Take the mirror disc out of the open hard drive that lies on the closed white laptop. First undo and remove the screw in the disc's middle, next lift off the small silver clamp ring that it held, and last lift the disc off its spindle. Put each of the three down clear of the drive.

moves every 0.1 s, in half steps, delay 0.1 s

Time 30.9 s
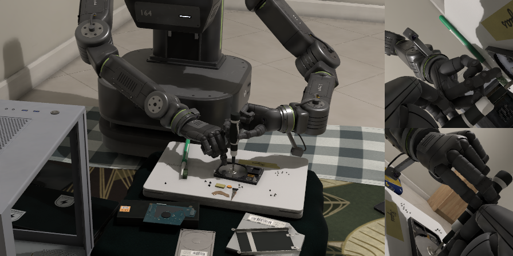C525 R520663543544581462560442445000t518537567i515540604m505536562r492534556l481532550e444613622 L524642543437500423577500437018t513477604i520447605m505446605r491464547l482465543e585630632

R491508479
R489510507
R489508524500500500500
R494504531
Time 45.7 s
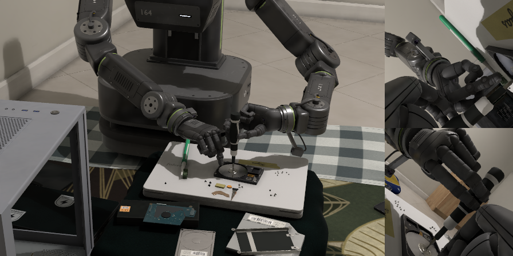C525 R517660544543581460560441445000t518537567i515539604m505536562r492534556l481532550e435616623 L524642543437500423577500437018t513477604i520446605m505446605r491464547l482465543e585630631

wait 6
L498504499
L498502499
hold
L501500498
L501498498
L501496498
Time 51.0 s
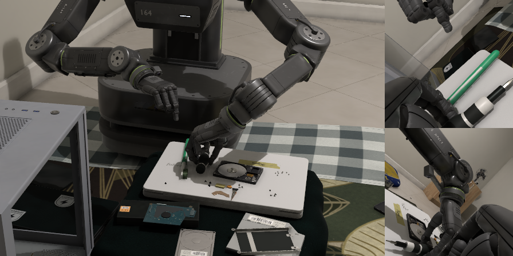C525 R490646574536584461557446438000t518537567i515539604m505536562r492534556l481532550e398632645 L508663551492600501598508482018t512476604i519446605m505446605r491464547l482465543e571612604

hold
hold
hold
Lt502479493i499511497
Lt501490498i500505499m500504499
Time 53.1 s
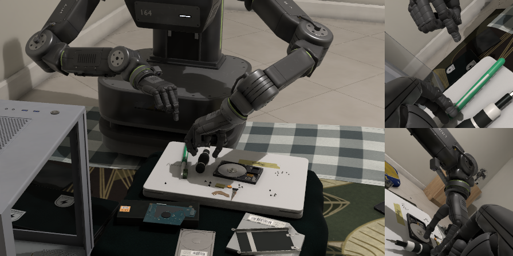C525 R490646574536584461557446438000t518537567i515539604m505536562r492534556l481532550e398632645 L509656551492600501598508484034t512484604i520438605m505437606r491466555l482467549e573610604

L550496473501464494500r500501501
L556510467500458491500
L560518467500454491500
L555518469500458491500
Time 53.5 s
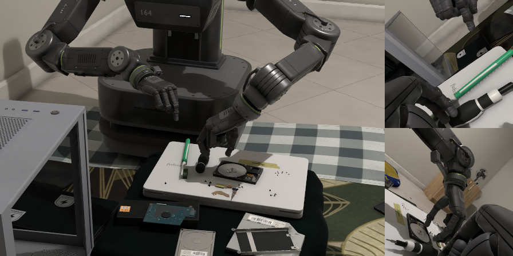C525 R490646574536584461557446438000t518537567i515539604m505536562r492534556l481532550e398632645 L518655546496600500600504507034t512484604i520438605m505437606r491466556l482467550e578607607

L547516474499464493500
L531510481500476496500
hold
hold
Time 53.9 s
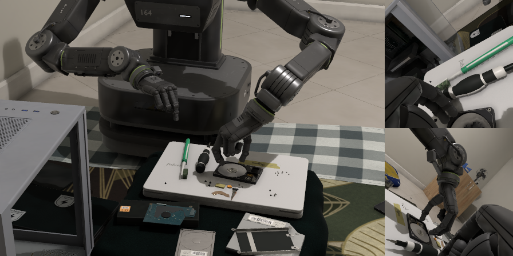C525 R490646574536584461557446438000t518537567i515539604m505536562r492534556l481532550e398632645 L524657542499600500597501523034t512484604i520438605m505437606r491467556l482467550e581606608

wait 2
Li500499500
Lt500501500i499497500m500502499
Lt500507501i498490501m499512492
Lt500517501i496481501m499523477
Lt500523499i495479499m500523468
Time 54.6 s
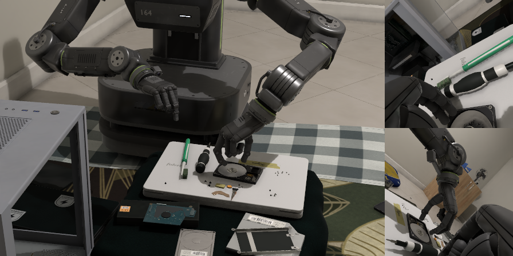C525 R490646574536584461557446438000t518537567i515539604m505536562r492534556l481532550e398632645 L524657542499600500597501523037t512488605i519431606m505446600r491467556l482467550e581606608

Lt501519498i495484497m501511471
Lm501502482
Lt500504499m500501492
Lm500501495
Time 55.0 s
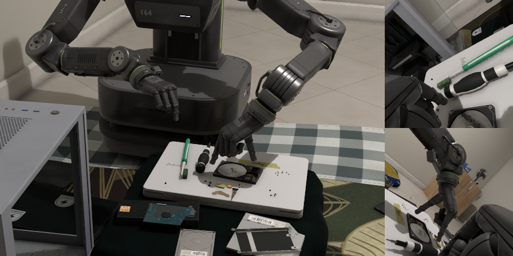C525 R490646574536584461557446438000t518537567i515539604m505536562r492534556l481532550e398632645 L524657542499600500597501523060t513510603i513412604m505462566r491467556l482467550e581606608

Lt500499500i500501500
L499504497499500497500t500494501i499507501
L499506497t500491499i499512494
L498508499t500488494i500510490
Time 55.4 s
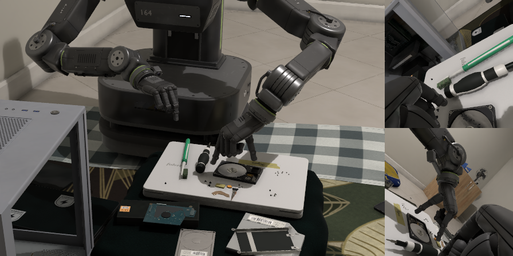C525 R490646574536584461557446438000t518537567i515539604m505536562r492534556l481532550e398632645 L524657542500600500597500523053t513506604i513419606m505463563r491467556l482467550e581606608

L500510500t500487488i501507488
L500512500t500489488i501507490
L501514498t501489492i501510495
L499516497t501490497i501510498
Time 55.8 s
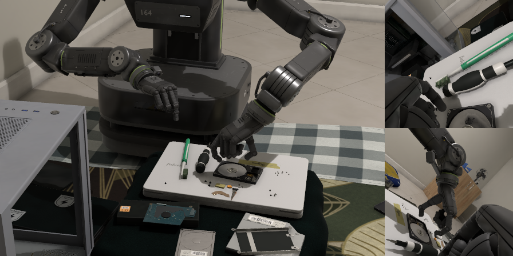C525 R490646574536584461557446438000t518537567i515539604m505536562r492534556l481532550e398632645 L524658542500600500597500523030t513491592i513432593m505464563r491467556l482467550e581606608

L499516497t501490499i501510500
L498518499t501490500i501512500
L500520500i500506500
L500520500i500506500
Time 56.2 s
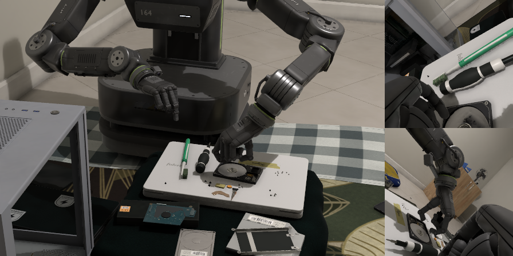C525 R490646574536584461557446438000t518537567i515539604m505536562r492534556l481532550e398632645 L524660542500600500597500523011t514478591i515445592m505464562r491467556l482467550e580607608

L501520498t500495500
L499518497t499502499i501505498r500500499
L499514497t499504499i500501499r500499500
L499510497t500498500
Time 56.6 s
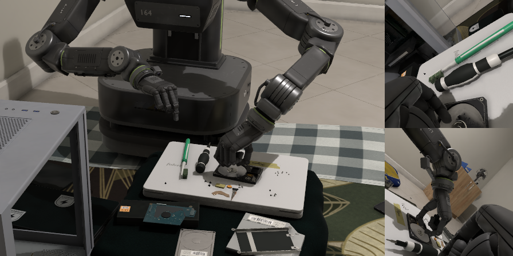C525 R490646574536584461557446438000t518537567i515539604m505536562r492534556l481532550e398632645 L524663542500600500597500523006t514475591i515450591m505464562r491466555l482467550e580608608

Lt501497500
hold
Lt500499499i500502499r500501500
Lt501491495i502510495m500500498r500500498l501500498
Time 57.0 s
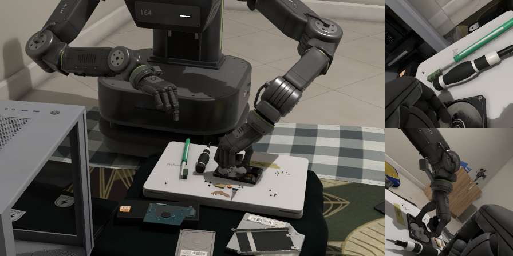C525 R490646574536584461557446438000t518537567i515539604m505536562r492534556l481532550e398632645 L524664542500600500597500523004t515473590i515449591m505464562r491466556l482467550e580609608

Lt500498500i500500501m500499500r500501500l501500500
L500504500m500500501
L500508500m500500501r500500501l500500501
L500510500
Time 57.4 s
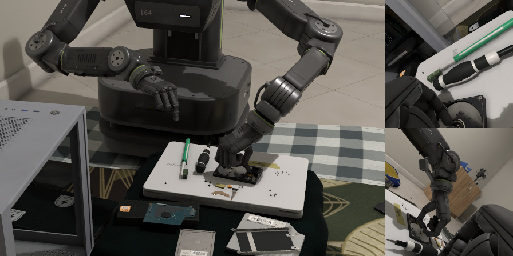C525 R490646574536584461557446438000t518537567i515539604m505536562r492534556l481532550e398632645 L524664542500600500597500523001t515470590i515451592m505463562r492467555l483467550e580609608

L499512497
hold
hold
hold
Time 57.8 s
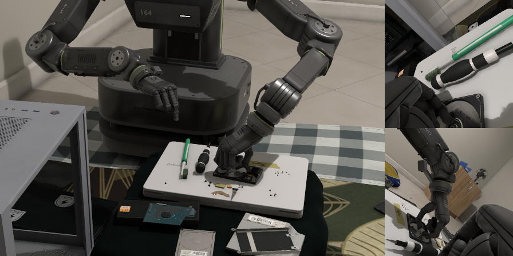C525 R490646574536584461557446438000t518537567i515539604m505536562r492534556l481532550e398632645 L524665542500600500597500523002t515471590i515450592m505463562r492466556l482467550e579609608

hold
Lt500494500i501505500
hold
Li501505499
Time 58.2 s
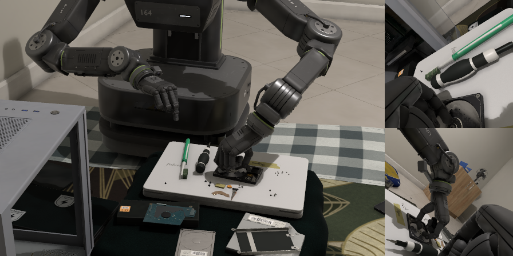C525 R490646574536584461557446438000t518537567i515539604m505536562r492534556l481532550e398632645 L524665542500600500597500523000t515468590i516452592m505464562r492466556l482467550e579609608

Lt500499500i500503499
Lt500499498i500503498r500500499l500500499
Lt500497497i500504497m500500497r500500497l500500498
hold
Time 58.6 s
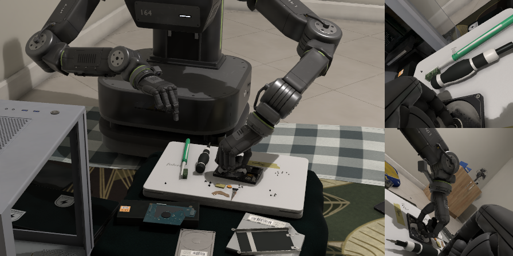C525 R490646574536584461557446438000t518537567i515539604m505536562r492534556l481532550e398632645 L524665542500600500597500523000t515468590i516454592m505464562r492466555l482467550e579609608

Lt501495498i501504498m500500497l501500498
Lm500500497r500500498l501500498
Lr500500498
Lt500496498m500500497r500500498l500500498
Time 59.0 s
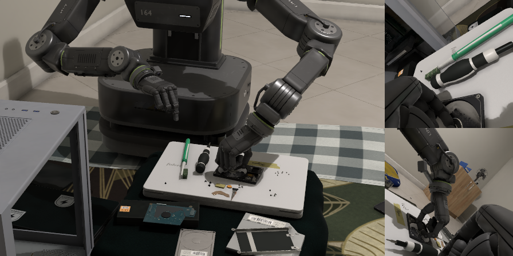C525 R490646574536584461557446438000t518537567i515539604m505536562r492534556l481532550e398632645 L524665542500600500597500523000t515467590i516454592m505463558r492466552l483467547e579609608

hold
Lm500500498r500499498l500500498
L500500500
L500496500
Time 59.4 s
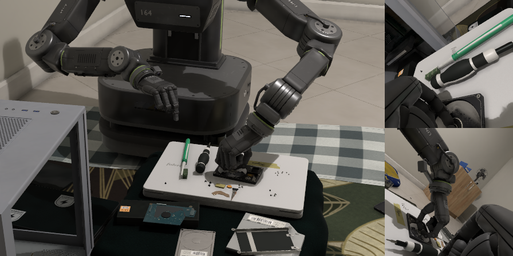C525 R490646574536584461557446438000t518537567i515539604m505536562r492534556l481532550e398632645 L524665542500600500597500523000t515467590i516454592m505463555r492466550l482467545e579609608

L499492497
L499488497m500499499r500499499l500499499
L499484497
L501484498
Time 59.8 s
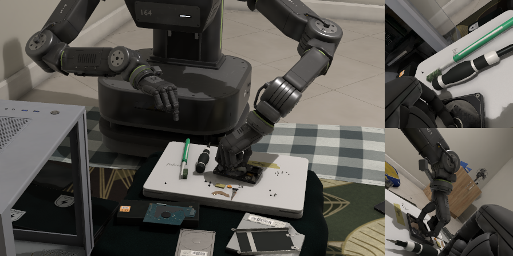C525 R490646574536584461557446438000t518537567i515539604m505536562r492534556l481532550e398632645 L524664542500600500597500523000t515467591i516454592m505463555r492465549l482467544e580609608

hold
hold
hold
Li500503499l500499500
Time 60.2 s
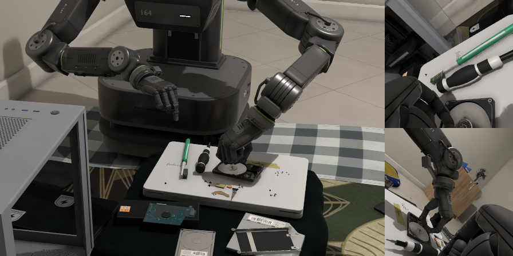C525 R490646574536584461557446438000t518537567i515539604m505536562r492534556l481532550e398632645 L524661542500600500597500523000t515466589i516456591m505462554r492465549l482466544e580608608

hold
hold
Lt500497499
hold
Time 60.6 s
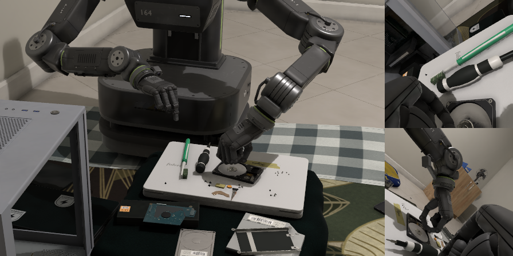C525 R490646574536584461557446438000t518537567i515539604m505536562r492534556l481532550e398632645 L524661542500600500597500523000t515466590i516457591m505462554r492465548l482465544e580608608

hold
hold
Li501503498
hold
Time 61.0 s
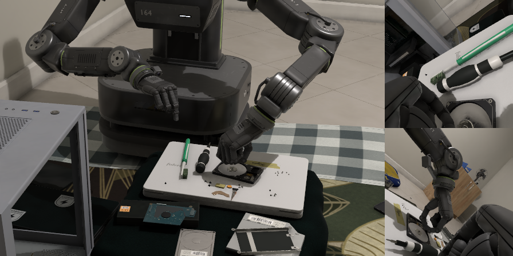C525 R490646574536584461557446438000t518537567i515539604m505536562r492534556l481532550e398632645 L524661542500600500597500523000t515466590i516456591m505462554r492465548l482465544e580608608

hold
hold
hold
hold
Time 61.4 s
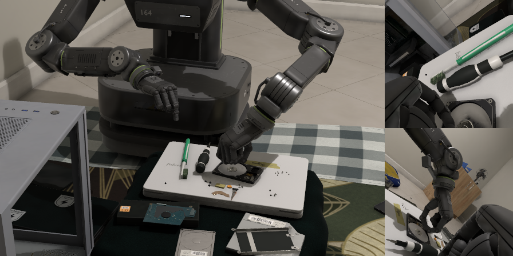C525 R490646574536584461557446438000t518537567i515539604m505536562r492534556l481532550e398632645 L524661542500600500597500523000t515466590i517457591m505462554r492465548l482465544e580608608

R519508490 L498504499500494500500
R541512480502502501500 L498504499500488500500t501498499i500502499m500500501l500501501
R572520467 L499504502500482500500t500502500i499498500m500501504r500500503
R591524457502504501500 L501504503500476500500t500505501i499494501m500500505r500501503l500501503
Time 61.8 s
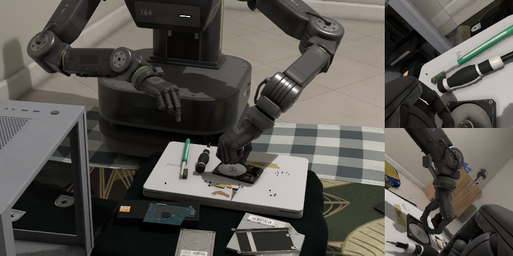C525 R494647572536585461557447438000t518537567i515539604m505536562r492534556l481532550e404633642 L524662542500600500596500527000t515466590i516456591m505463555r492465549l482466544e581607609

R603528453500506500500e617522472 L501504503500472500500t500505501i499494501m500500505r500502504
R608530448e640536492 L501504503500470500500r500502503
R603536441500506500500e643530499 L499504502502470501500t500502500m500500502r500501503l500500501
R590542434e631508492 L499504502502470501500m500500502r500500503l501501503
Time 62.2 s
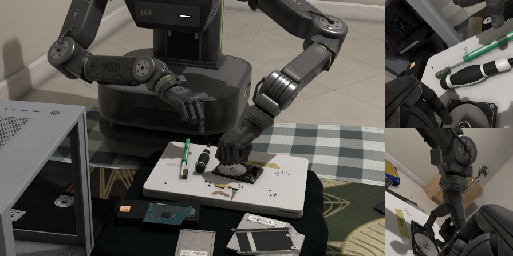C525 R508651565535585461556447436000t518537567i515539604m505536562r492534556l481532550e418635639 L524662543500600500592500539001t515470591i515451592m505463560r492467553l482466547e584607611

R570546434e598482478 L501504503500470500500r500499502
R550544441e568468470 L499506502500470500500
R529540457e542470475 L502510501500476500500l500500501
R514538471e523480483 L500516500500482500500
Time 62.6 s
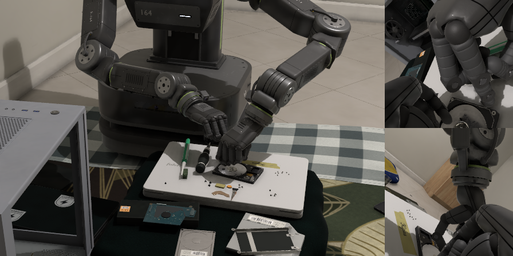C525 R521658554534585461555448435000t518537567i515539604m505536562r492534556l481532550e437633634 L524662544500600500583500556002t515471590i515450592m505463562r492466556l482467550e586606613

R504530484e511490493
R500520491e502496497
R500512496e498498499
R499510497
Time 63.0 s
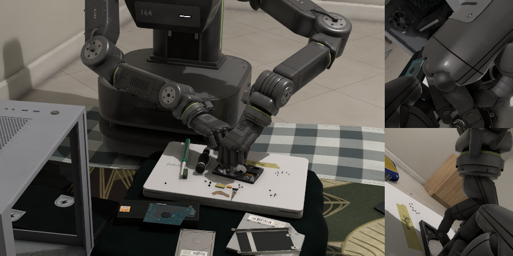C525 R522662552534585460555447435000t518537567i515539604m505536562r492534556l481532550e439631633 L524664544500600500579500561002t515471590i515450592m505463562r492466556l482467550e586606613

hold
hold
hold
Ri500501500 L501508498
L501510498
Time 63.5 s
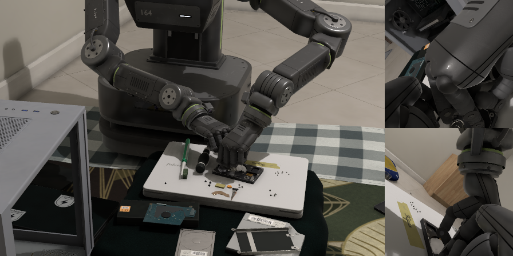C525 R522663552534585460555447435000t518537567i515539604m505536562r492534556l481532550e439631633 L524664544500600500579500561002t515471590i515450592m505463562r492466556l482467550e586606613

Ri500502501 L500512500
L498510499
L498508499
hold
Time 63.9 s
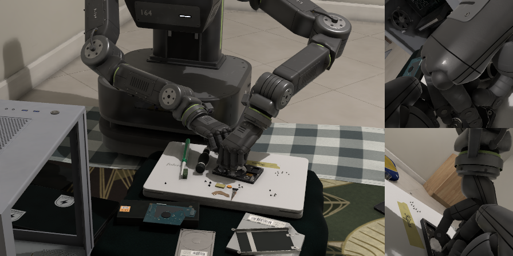C525 R522663552534585460555447435000t518537567i515540605m505536562r492534556l481532550e439631633 L524665544500600500579500561003t515471590i515450592m505463562r492466556l482467550e586607613

Ri499501500
hold
hold
R501504498i499503501 Lt500496500i500505500
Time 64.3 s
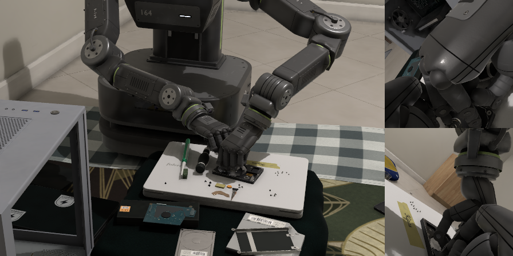C525 R522663552534585460555447435000t518537567i515539604m505536562r492534556l481532550e439631633 L524665544500600500579500561002t515471590i515450592m505463562r492466556l482467550e586607613

Lt500495500
Li501505500
Lt500496500i500499500
Ri500499500 Lt500500499i500502499
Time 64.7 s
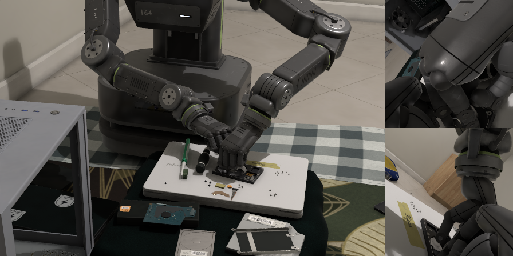C525 R522663552534585460555447435000t518537567i514542605m505536562r492534556l481532550e439631633 L524665544500600500579500561000t514468591i516454592m505463562r492466556l482467550e586607613

Ri500498499 Lt501497497i501504497m500500498r500500498l500500498
Lm500500497
Li501505498r500500497l501500498
Ri500502501 Lm500500497l501499498
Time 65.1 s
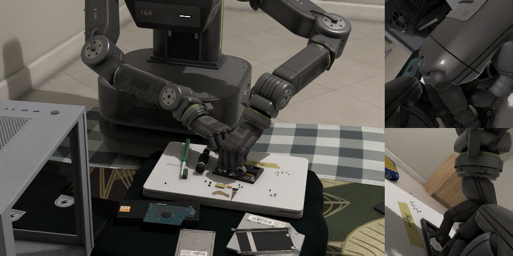C525 R522663552534585460555447435000t518537567i514541605m505536562r492534556l481532550e439631633 L524665544500600500579500561000t515468590i516454591m505463560r492466554l482467548e586607613

Lr500500498
Lm500500497r500500498l500500498
Ri500498499
Lm500500498r500500498l500500498
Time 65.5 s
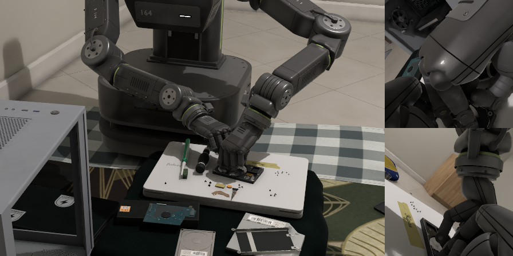C525 R522663552534585460555447435000t518537567i514543605m505536562r492534556l481532550e439631633 L524665544500600500579500561000t515469590i516455592m506463556r492466551l482467546e586607613

hold
Ri500502501
Lm500500499r499499499l500499499
hold
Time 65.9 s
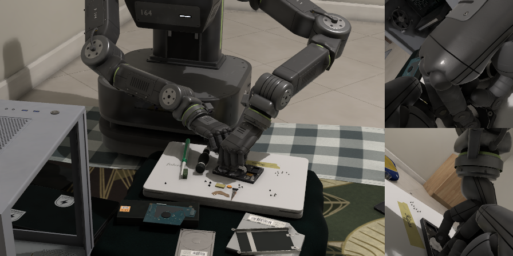C525 R522663552534585460555447435000t518537567i514542605m505536562r492534556l481532550e439631633 L524665544500600500579500561000t515469590i516455592m506463555r492466550l482466545e586607613

Ri500497499
Ri500497499 Lr500499499
hold
hold
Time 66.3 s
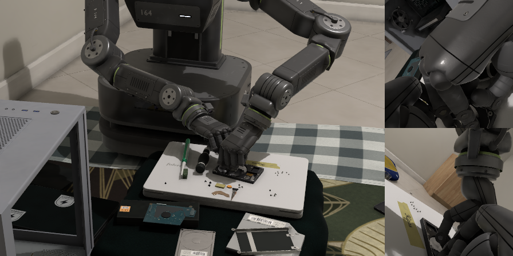C525 R522663552534585460555447435000t518537567i514541605m505536562r492534556l481532550e439631633 L524665544500600500579500561000t515469590i516455592m506463554r491465549l482466544e586607613

R502504497
R506506497
R512506495i500498500
R515504497
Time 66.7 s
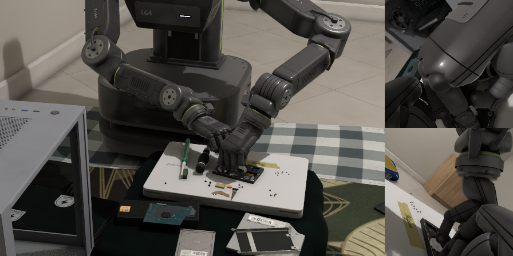C525 R523663552534585460555447435000t518537567i514540605m505536562r492534556l481532550e440631632 L524665544500600500579500561000t515469590i516455592m506463554r491465548l482466544e586607613

R512496500
R500490500
R477490492i500501500
R457498482e456486484
